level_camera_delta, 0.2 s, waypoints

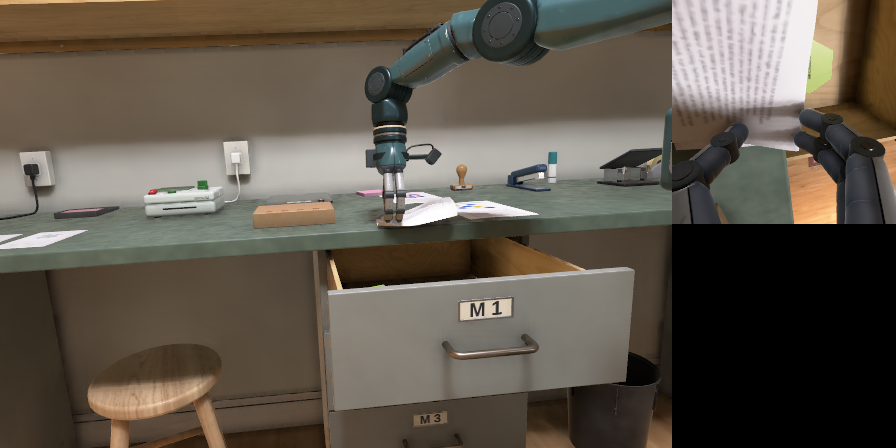R 94 126 742, -3 98 -17, 4 -17 -98, 36, tips 0 -34 122, 10 18 123, -10 14 123. Camera 336, -1 18 98, 100 5 0

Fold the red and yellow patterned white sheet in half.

R499503498505500499501t500500500i500500500m500500500
